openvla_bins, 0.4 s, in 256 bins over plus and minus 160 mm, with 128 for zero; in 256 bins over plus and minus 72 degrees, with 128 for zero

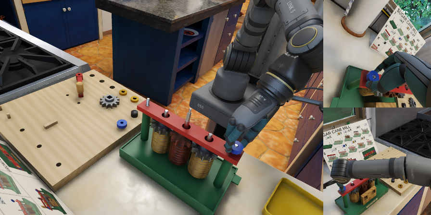R 148 76 434, -11 79 61, -89 19 -42, 14, tips 13 20 105, 12 56 105, 6 38 53. Base. Camera 471, 11 -79 -61

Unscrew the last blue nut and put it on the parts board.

129 128 128 130 117 119 0 128 128 128 128 128 128 128 128 128 128 128 128
